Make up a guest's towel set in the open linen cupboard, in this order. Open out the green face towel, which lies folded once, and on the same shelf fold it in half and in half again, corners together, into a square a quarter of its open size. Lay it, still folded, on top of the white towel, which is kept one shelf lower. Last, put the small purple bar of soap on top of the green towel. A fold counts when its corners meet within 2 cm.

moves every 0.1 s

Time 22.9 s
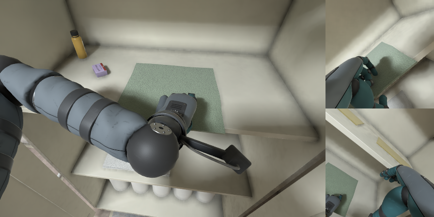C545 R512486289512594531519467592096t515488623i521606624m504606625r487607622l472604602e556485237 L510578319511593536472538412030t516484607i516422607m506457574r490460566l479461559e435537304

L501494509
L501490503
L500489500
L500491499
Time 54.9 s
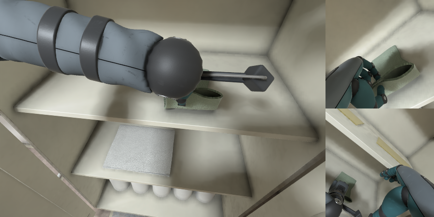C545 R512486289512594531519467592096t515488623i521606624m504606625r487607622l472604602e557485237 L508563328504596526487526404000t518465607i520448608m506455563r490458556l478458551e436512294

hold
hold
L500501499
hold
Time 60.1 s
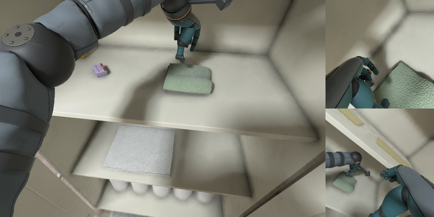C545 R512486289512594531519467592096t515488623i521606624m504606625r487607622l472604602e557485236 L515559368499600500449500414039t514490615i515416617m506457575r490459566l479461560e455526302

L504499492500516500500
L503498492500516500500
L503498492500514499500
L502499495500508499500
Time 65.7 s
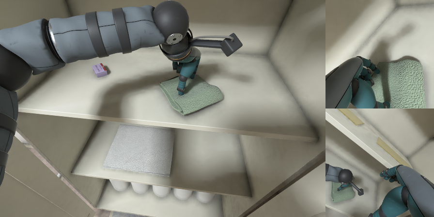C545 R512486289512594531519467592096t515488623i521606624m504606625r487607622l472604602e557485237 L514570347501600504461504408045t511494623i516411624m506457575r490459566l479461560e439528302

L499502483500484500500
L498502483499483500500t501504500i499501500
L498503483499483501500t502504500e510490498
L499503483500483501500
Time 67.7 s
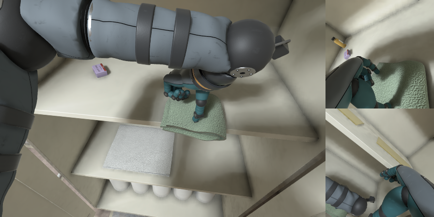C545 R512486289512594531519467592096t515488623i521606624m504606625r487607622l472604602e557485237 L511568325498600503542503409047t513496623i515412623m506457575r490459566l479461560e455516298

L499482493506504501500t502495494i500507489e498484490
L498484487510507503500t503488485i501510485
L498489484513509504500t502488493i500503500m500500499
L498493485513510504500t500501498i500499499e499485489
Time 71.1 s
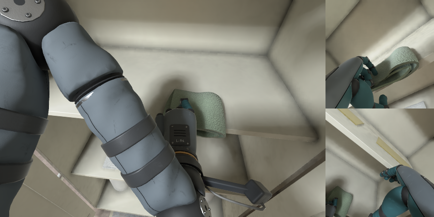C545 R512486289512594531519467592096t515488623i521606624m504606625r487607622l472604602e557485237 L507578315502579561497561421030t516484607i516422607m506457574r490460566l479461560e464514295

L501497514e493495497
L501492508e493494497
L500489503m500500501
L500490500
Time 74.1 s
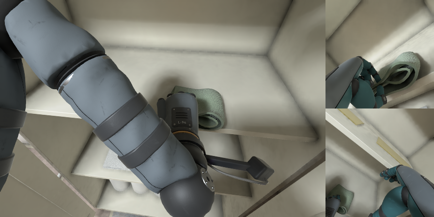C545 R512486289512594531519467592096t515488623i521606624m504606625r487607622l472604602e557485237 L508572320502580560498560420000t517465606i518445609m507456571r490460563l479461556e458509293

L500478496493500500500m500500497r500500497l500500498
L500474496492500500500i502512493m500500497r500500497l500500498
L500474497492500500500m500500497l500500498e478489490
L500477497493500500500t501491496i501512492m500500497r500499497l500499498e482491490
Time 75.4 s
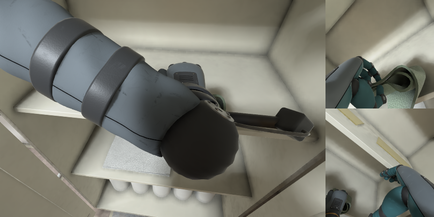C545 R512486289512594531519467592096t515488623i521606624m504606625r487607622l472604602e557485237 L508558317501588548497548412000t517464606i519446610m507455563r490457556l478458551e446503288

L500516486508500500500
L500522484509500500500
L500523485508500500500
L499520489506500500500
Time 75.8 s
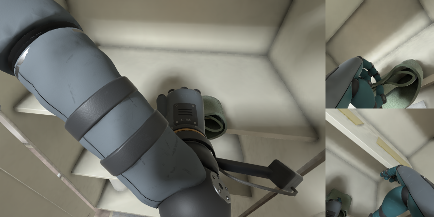C545 R512486289512594531519467592096t515488623i521606624m504606625r487607622l472604602e556485237 L508567312502582558497558418000t517464605i519446610m507455563r490457556l478458551e458504289

L499516493504500500500
L499512495
L499509496501500500500i502511493
L500505497501500500500t500499500i500502496m500501503r500501502l500501501e505507504
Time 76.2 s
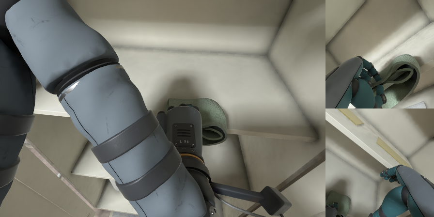C545 R512486289512594531519467592096t515488623i521606624m504606625r487607622l472604602e556485237 L508572310502579561497561421000t517464605i518446609m507455563r490457556l478458551e465508290

Lt499511502i499487498m500501507r500502506l501501503
Lt499517502i498480498m500502508r501504507l501502507
Lt498517501i498479500m500500507r500501507l501501505
Lt499510500i498488500m500500505r500500504
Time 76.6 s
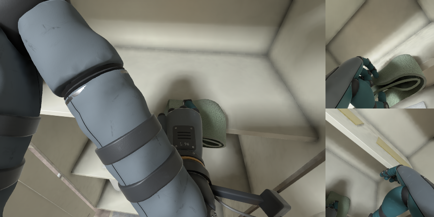C545 R512486289512594531519467592096t515488623i521606624m504606625r487607622l472604602e556485237 L508573310502579561497561421024t516480607i517426608m507457571r490460563l479460557e466509291

Li499496500r500500502l500500502
Lt501501500r500500502
Lr500500501
Ll500500501
hold
L499500499
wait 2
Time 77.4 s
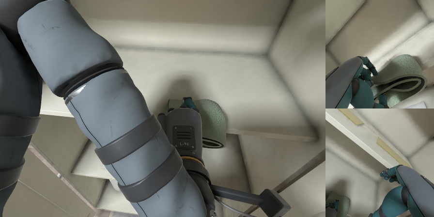C545 R512486289512594531519467592096t515488623i521606624m504606625r487607622l472604602e556485237 L508573310502579561497561421030t516484607i516422608m507457574r490460566l478460559e466509291

L500500500
L500499505496500500500
L501499510491500500500
L501500509489500499500
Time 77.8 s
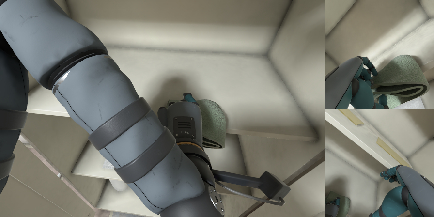C545 R512486289512594531519467592096t515488623i521606624m504606625r487607622l472604602e556485237 L508573313502584554497554416030t516484607i516422608m507457574r490460566l478460559e461509292

L500502505488500500500
L500502501488500500500
L500503499488500500500
L500504499488500500500m499500500
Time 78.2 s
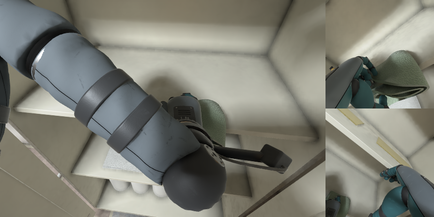C545 R512486289512594531519467592096t515488623i521606624m504606625r487607622l472604602e557485237 L509574313502593538497538407030t516484607i516422608m507457574r490460566l478460559e452510294

L500503499488500500500t500500499
L499503499489500501500
L499504500489500500500e490503502
L500503503493500500500
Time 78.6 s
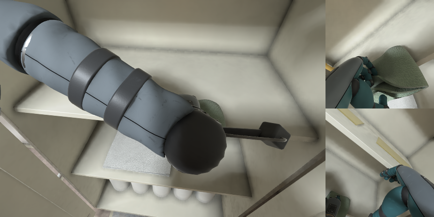C545 R512486289512594531519467592096t515488623i521606624m504606625r487607622l472604602e557485237 L509576312501598522497522402030t516484607i516422607m506457574r490460566l478460559e447512295

L500501506
L500501507
L500501507
L500501504
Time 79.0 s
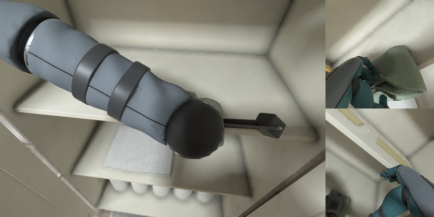C545 R512486289512594531519467592096t515488623i521606624m504606625r487607622l472604602e557485237 L509576315501598521497521402029t516484607i516423607m506457574r490460566l478460559e446512296

Li500498501
hold
hold
L500499499505500500500
L500497498511500500500i499498501
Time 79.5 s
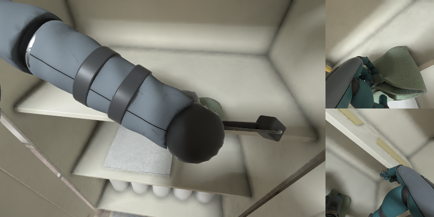C545 R512486289512594531519467592096t515488623i521606624m504606625r487607622l472604602e557485237 L509576315501597526497526404029t516484607i516422607m506457574r490460566l478460559e447512296

L500496496513500500500t499500500
L500496494513500500500
L499497491513500500500t500501500
L498497489513500499500t501500500i500501500
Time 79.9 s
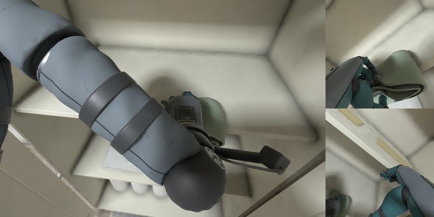C545 R512486289512594531519467592096t515488623i521606624m504606625r487607622l472604602e557485237 L509574313501590545497545411030t516484607i516421608m506457574r490460566l478460559e453510294

L498498488513500499500
L498498489512500500500
L498499490510500500500
L498499491508499500500
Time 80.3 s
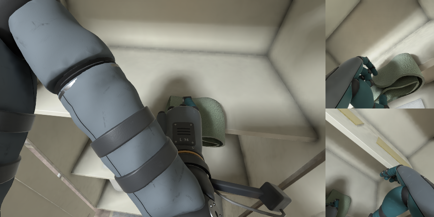C545 R512486289512594531519467592096t515488623i521606624m504606625r487607622l472604602e557485237 L508573310502581559497559419030t516484607i516422608m506457574r490460566l478460559e463509292

L499500494505499500500
hold
hold
hold
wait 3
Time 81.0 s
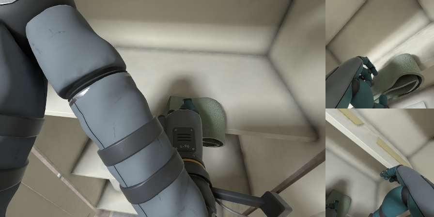C545 R512486289512594531519467592096t515488623i521606624m504606625r487607622l472604602e557485237 L508573309502579561498561421030t516484607i516422608m506457574r490460566l478460559e466510292

L499507499e500512508
L499515499500501500500e504521513
L498518499
L498517500
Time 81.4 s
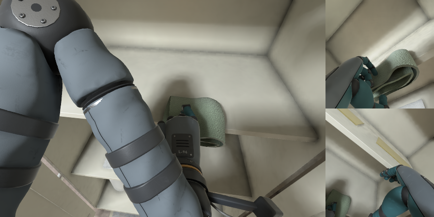C545 R512486289512594531519467592096t515488623i521606624m504606625r487607622l472604602e557485237 L507578309502579561497561421030t516484607i516422608m506457574r490460566l478460559e468516295

L499513505
L500507512e492508506
L501504518499500501500i500500501e488501504
L501502521e488494500
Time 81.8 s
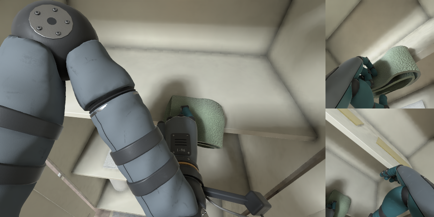C545 R512486289512594531519467592096t515488623i521606624m504606625r487607622l472604602e557485238 L508580314502578563497563422027t516484607i517427603m506457574r490460566l478460559e467518298

L502498522i499494505
L502495519i499494506
L500492513i499494505m501500501
L500488507i499495504
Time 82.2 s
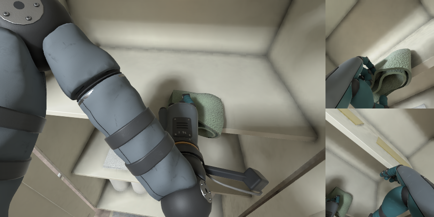C545 R513486290512594531519467592096t515488623i521606624m504606625r487607622l472604602e557485238 L508577319502579562497562421031t516485607i516422608m506457573r490460566l478460559e461515297

L500488503t499499500i499497502m501499502
L499490501i499500501
L499494500t500496500i501505499m500500499r500500499
Lt500493499i501509497m499500497r500500497l501500498
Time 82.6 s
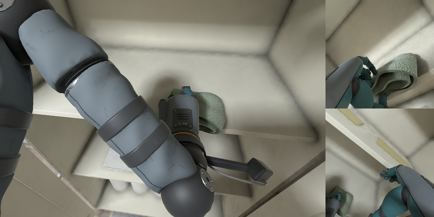C545 R512486289512594531519467592096t515488623i521606624m504606625r487607622l472604602e557485237 L508574320502579561497561421030t515484607i515421610m507456574r490460566l478460559e459513295

Lt501491498i502511496
Lt501492498i501508496m500500497r500500497l501500497
Lt501491498i501508497m500500497r500500497
L500498498m500500497r500500497l500500498
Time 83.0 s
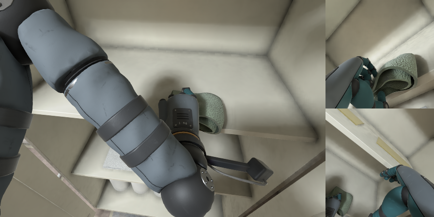C545 R512486289512594531519467592096t515488623i521606624m504606625r487607622l472604602e557485237 L508574320502579561497561421018t516476606i517430606m506456570r490460562l479460556e459513295

L500492497498500500500i501506499m500500497r500500497l500500498
L500485497495500500500t502494498i501505499m500500497r500500497l500499498
L500481496494500500500t502494498i501505499m500500497r500499497l500499498e482488493
L500480496494500500500t501494499i500505499m500500497l500499498e483488491
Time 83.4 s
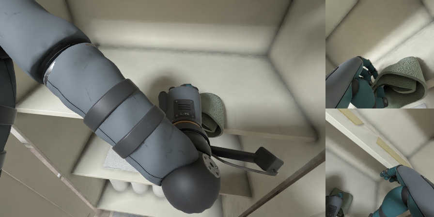C545 R512486289512594531519467592096t515488623i521606624m504606625r487607622l472604602e557485237 L508568319501583556497556417007t517468604i518437605m506456566r490460558l479460553e454509293

L500481496494500500500t501495499i501505499m500500497l500499498e484491493
L500484497494500500500t501495499i501505499m500499497r500499499e487494496
L500491498t501494498i501506499l500499499e493497498
Lt501493498r499499499
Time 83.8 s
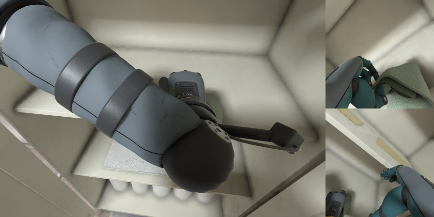C545 R512486289512594531519467592096t515488623i521606624m504606625r487607622l472604602e557485237 L509562318501587550497550413004t518466604i519440605m506455563r490459557l478458552e449506291

Lt501493498i501506499r499499499
Lt501492497i501506498r500499499
Li501507498r500499499
Lt501491496i501507497
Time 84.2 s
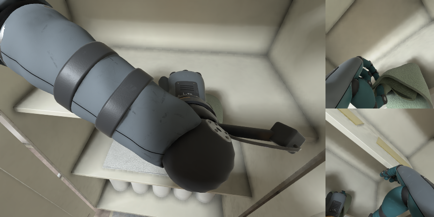C545 R512486289512594531519467592096t515488623i521606624m504606625r487607622l472604602e557485237 L509562318501587550497550413003t518465605i519441607m506454563r490458556l478458551e449506291

hold
hold
Li501507497
L500501498501500499500
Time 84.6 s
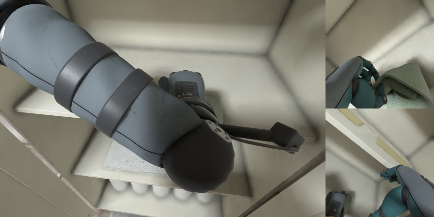C545 R512486289512594531519467592096t515488623i521606624m504606625r487607622l472604602e557485237 L509562318501587550497550413003t518465605i519441607m506454563r490457556l478458551e449506291

L501506497503500499500
L503512496506500500500
L504515495507500499500i501508496
L503516495507500499500t501491496
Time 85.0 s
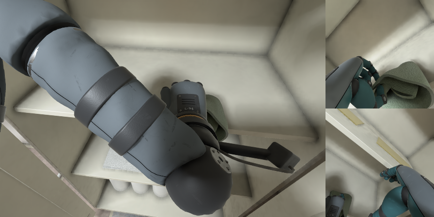C545 R512486289512594531519467592096t515488623i521606624m504606625r487607622l472604602e557485237 L510566317502583556497556417003t518465605i518441607m506454563r490457556l478458551e455508292

L502513497505500500500
L501510498503500500500
L500508498503499500500
L500507498i501507497
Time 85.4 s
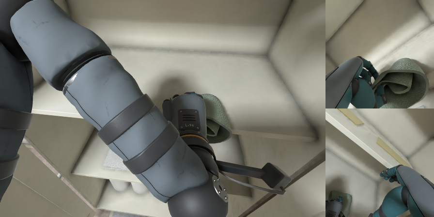C545 R512486289512594531519467592096t515488623i521606624m504606625r487607622l472604602e557485237 L511571316502579561498561421003t518465606i518441607m506454563r490457556l478458551e461511293

L500504499501500500500t500498500i500500499m500501503r500501502l500500501
Lt499511502i499489501m500502507r500501503l501502505
Lt497516501i498482501m500503509r500501506l501503507
Lt498517500i498483500m500501508r500501505l500501504
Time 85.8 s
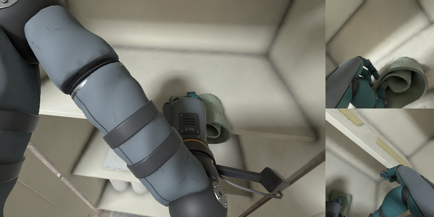C545 R512486289512594531519467592096t515488623i521606624m504606625r487607622l472604602e557485237 L511572316502579562498562421016t516475607i517430608m506457570r490459560l479460556e462511294

L500500499t499510500i499491500l500500502
Lt500504500i499498500r500500502l500500502
Lr500500502
L499499498r500500502
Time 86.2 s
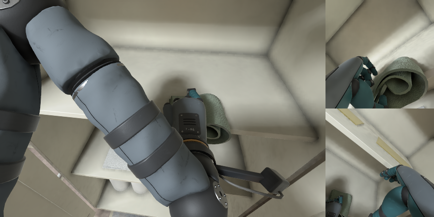C545 R512486289512594531519467592096t515488623i521606624m504606625r487607622l472604602e557485237 L511572316502579562498562421030t516484607i516422608m506457574r490459564l478460559e463512294

L498499494r500500502e502497497
L497499489e504497497
L498499487e504502501
L498499488e503506504
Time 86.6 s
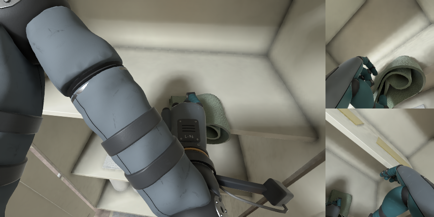C545 R512486289512594531519467592096t515488623i521606624m504606625r487607622l472604602e557485237 L510572312502579562497562421030t516484607i516422608m506457574r490459565l478460559e464511293

L498499489e502507504
L498499491t499504504i499496505e501507504
Lt499508511i499490513
Lt500511515i500487516
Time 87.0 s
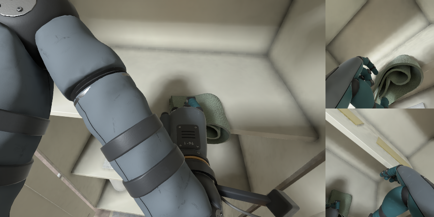C545 R512486289512594531519467592096t515488623i521606624m504606625r487607622l472604602e556485237 L509571309502579562498562421041t515491616i515413619m506457574r490459565l478460559e465514295

Lt500513511i500488510
Lt501509506
Lt502506502
Li500499500
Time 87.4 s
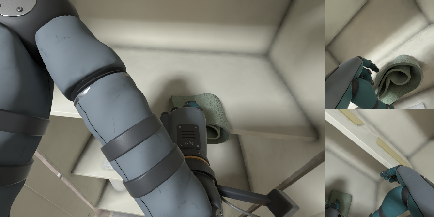C545 R512486289512594531519467592096t515488623i521606624m504606625r487607622l472604602e556485237 L509571309502579562498562421057t516502625i515404625m506457574r490459565l478460559e465514295

Lt499501500
hold
hold
L500506499505500500500t499503500i500497501e516496493
L500512500510500500500t500504500i501496501e529495487
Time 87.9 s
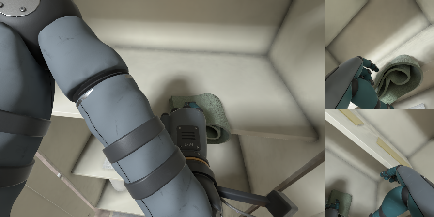C545 R512486289512594531519467592096t515488623i521606624m504606625r487607622l472604602e557485237 L510573309502577564498564423060t515504625i515402625m506457574r490459565l478460559e468513293

L500509506508500500500i500498500e517500494
L501503514e496505505
L500501518e486507510
L500499517e485508510
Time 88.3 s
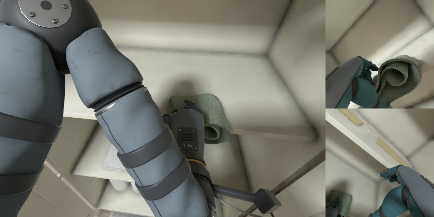C545 R512486289512594531519467592096t515488623i521606624m504606625r487607622l472604602e556485237 L510575315502572569498569428064t515507625i515400625m506457574r490459565l478460559e469514294

L501496513e486506508
L501494508e488503505
L500493504
L499492501
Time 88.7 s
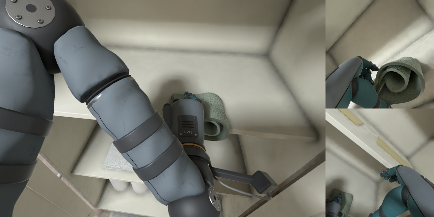C545 R512486289512594531519467592096t515488623i521606624m504606625r487607622l472604602e556485237 L510573320502572569498569428064t515507625i515400625m506457574r490459565l478460559e464515296

hold
L500498498
hold
hold
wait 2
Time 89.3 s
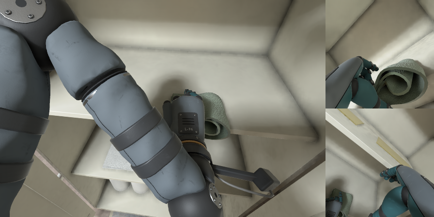C545 R512486289512594531519467592096t515488623i521606624m504606625r487607622l472604602e556485237 L511571320502572569498569428064t515507625i515400625m506457574r490459565l478460559e464515295

Lt500495500i501504500
Lt500490500i501509500
Lt500490497i500511496
Lt500491493i500510490
